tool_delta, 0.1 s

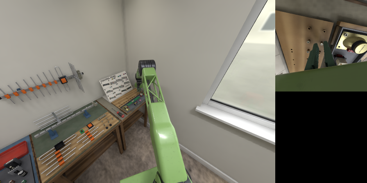R 19 745 1081, 0 100 0, 97 0 -26, 16. Base. Camera 760, 0 56 83, 100 0 0

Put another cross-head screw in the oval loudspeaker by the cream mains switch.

R499500504
